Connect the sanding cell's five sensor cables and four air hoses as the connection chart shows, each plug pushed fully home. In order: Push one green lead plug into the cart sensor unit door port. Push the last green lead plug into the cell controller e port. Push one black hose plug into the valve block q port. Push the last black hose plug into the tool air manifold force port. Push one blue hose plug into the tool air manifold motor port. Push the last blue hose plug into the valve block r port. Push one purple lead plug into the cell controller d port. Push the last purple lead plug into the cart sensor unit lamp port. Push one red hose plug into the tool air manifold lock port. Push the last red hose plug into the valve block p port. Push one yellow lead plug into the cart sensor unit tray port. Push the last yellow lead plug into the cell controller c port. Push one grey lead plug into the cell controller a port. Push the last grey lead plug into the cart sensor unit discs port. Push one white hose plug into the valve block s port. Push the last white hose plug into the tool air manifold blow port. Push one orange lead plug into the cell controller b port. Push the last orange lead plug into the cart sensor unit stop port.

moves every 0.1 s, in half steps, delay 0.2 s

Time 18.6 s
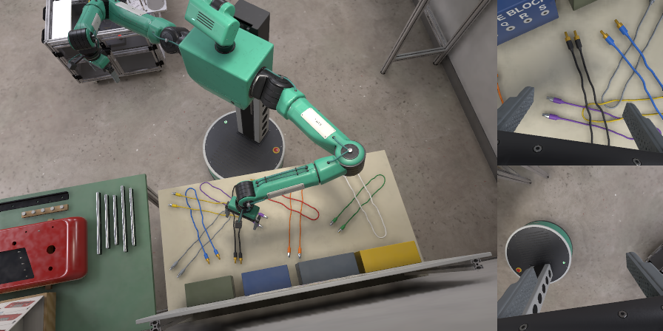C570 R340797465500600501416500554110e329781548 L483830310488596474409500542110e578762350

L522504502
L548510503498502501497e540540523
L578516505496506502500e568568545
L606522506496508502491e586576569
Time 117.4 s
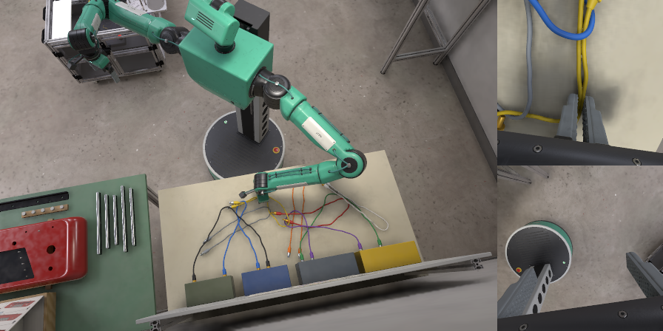C570 R340797465500600501416500554110e329780548 L505886353497600499472500596008e589787357

L548498549503470494500
L549498548503470494500
L549500548504470495500
L548500549506470494500
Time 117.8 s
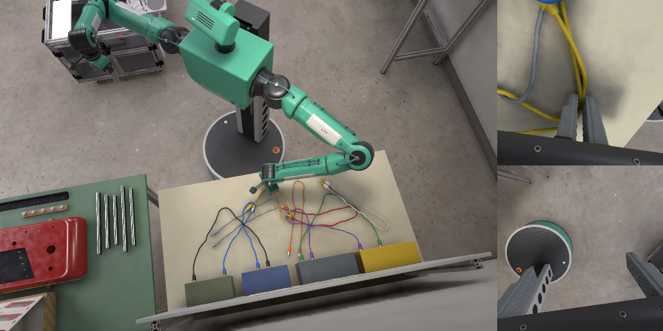C570 R340797465500600501416500554110e329780548 L516886364502600501450500587008e597787365

L548500549506470494500
L547500547504472495500
L539500538503480496500
L527500528502490499521
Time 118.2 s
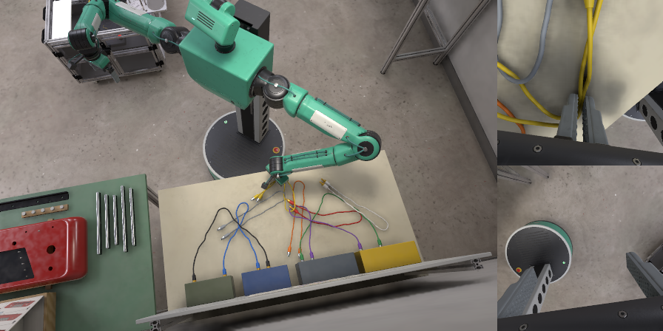C570 R340797465500600501416500554110e329781548 L526886374505600504432500574007e604785375

L515500515
hold
hold
L500496500
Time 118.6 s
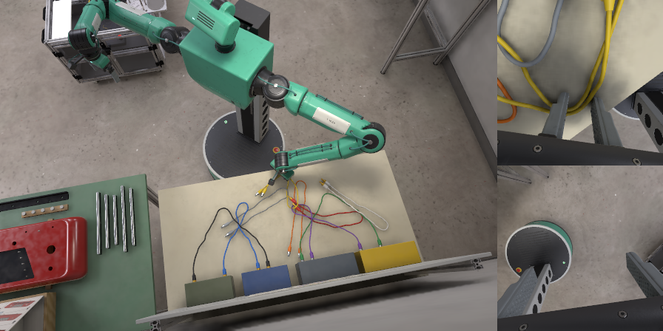C570 R340797465500600501416500554110e329781548 L530886378505600505429500571028e607784379

L495480496496500502500
L487462489494500506500
L474450473488500511503
L475462471490500510503
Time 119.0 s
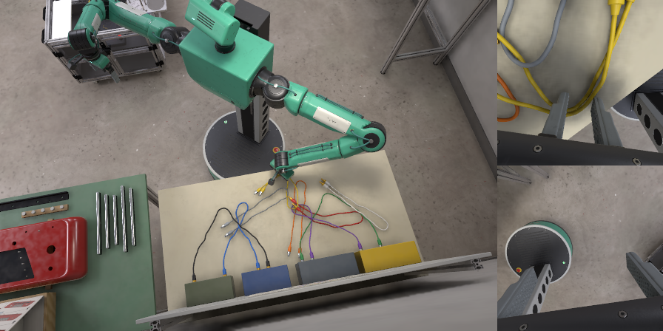C570 R340797465500600501416500554110e329781548 L528882376503600503429500571028e608783382

L487484484496500505500
hold
hold
hold
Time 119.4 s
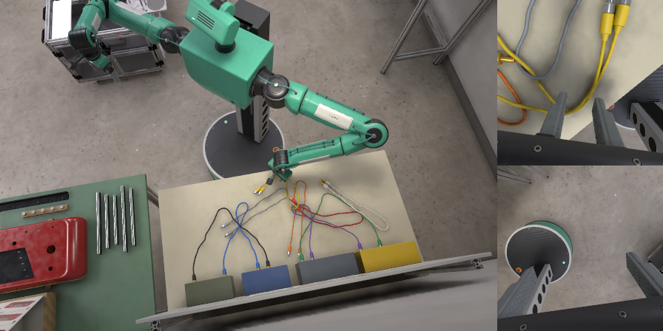C570 R340797465500600501416500554110e329781548 L525877372498600499429500571031e609783383

hold
hold
hold
hold
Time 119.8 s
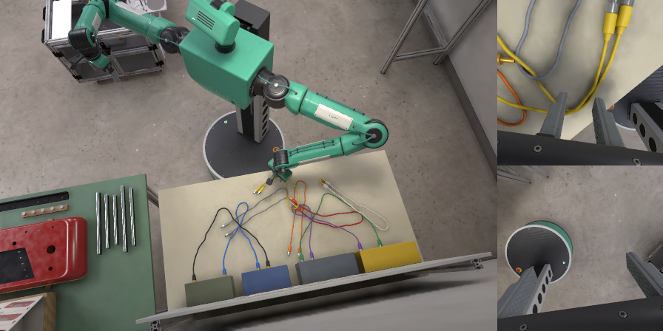C570 R340797465500600501416500554110e329781548 L525877372498600499429500571031e609783383

L509498491498510501500e506502515
L514494481498520501500e511502524
L516494480501528502500
L514494481501532502500
L514494481498536501500
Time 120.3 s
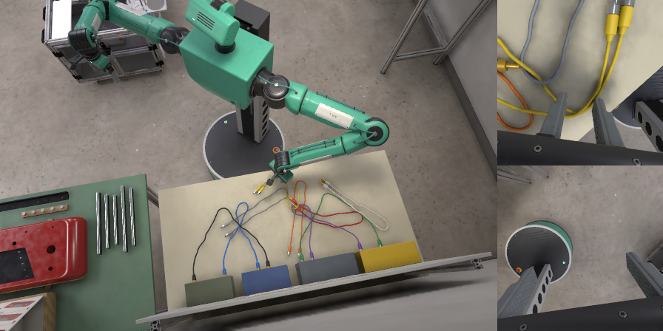C570 R340797465500600501416500554110e329782547 L527877369498600498437500577031e611783387

L514494481498536501500
L514494481498536501500
L516494480498536501500
L516494480498536501500
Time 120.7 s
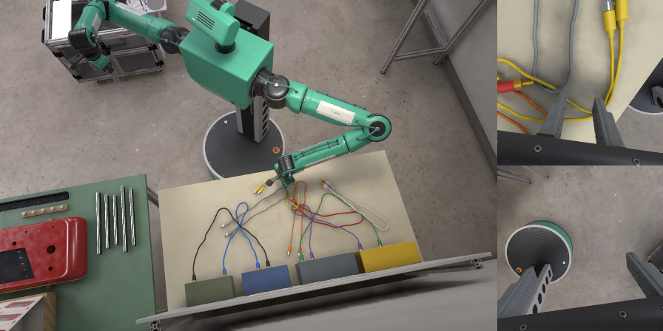C570 R340797465500600501416500554110e329782547 L529876365496600499460499592031e613782390

L514494481498536501500
L513494479498536501500e505502509
L514494481500536500500e505504509
L516494480500536500500
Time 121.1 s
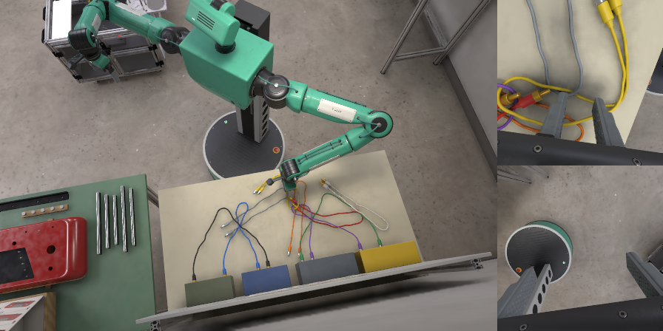C570 R340797465500600501416500554110e329782547 L533875360495600500487500599031e614781392

L516494480501536502500
L514494481501534502500
L514494481498534501500
L514494481498536501500
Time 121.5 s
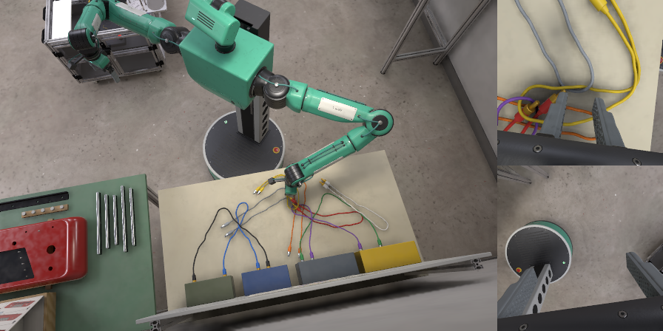C570 R340797465500600501416500554110e329781548 L536874355494600502515499599031e614781394

L514494481498536501500
L514494481500536500500
L514494481501536502500
L513494479501536502500
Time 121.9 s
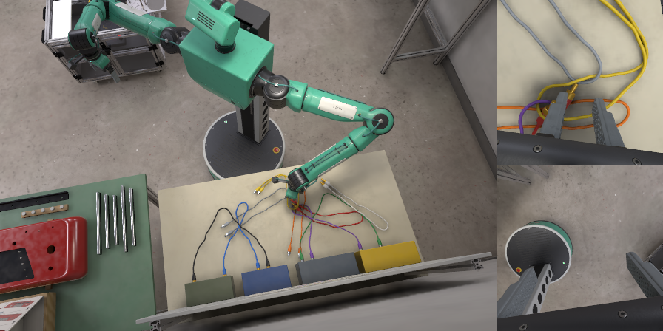C570 R340797465500600501416500554110e329781548 L539872350494600503541500591031e614780394

L514494481500534500500e502506499
L516494480500528500500
L514494481500522500500
L509496488500512500500
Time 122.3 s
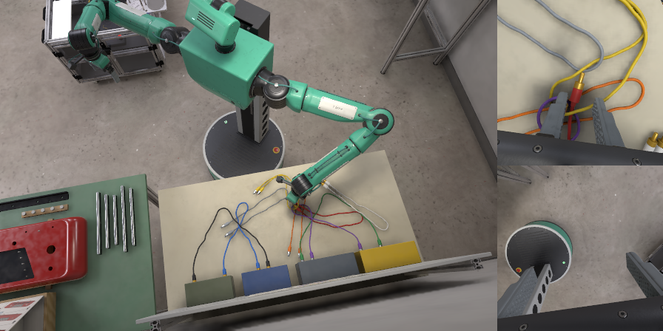C570 R340797465500600501416500554110e329782548 L542871346494600505564499577031e614781393

hold
hold
hold
L494506510496498497497
